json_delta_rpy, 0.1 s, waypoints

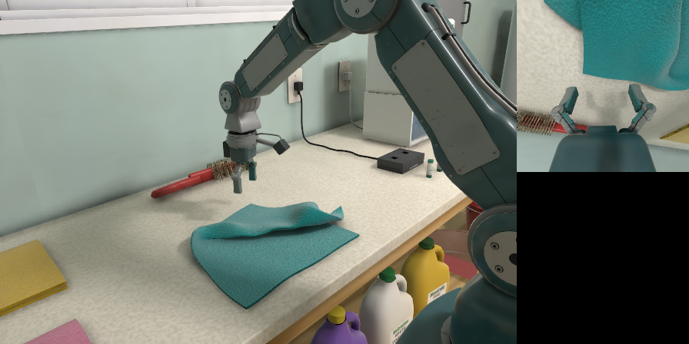R 560 -42 67, -1 2 -100, -36 93 2, 70. Base. Camera -30 511 405, 66 -66 -35, -72 -69 -5

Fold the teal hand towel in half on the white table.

{"arm": {"position": {"x": 18.6, "y": 6.6, "z": -24.0}, "rotation": {"roll": 0.5, "pitch": -0.5, "yaw": -9.3}}, "base": {"forward": 0.0, "left": -0.1, "turn_left": 0.0}}
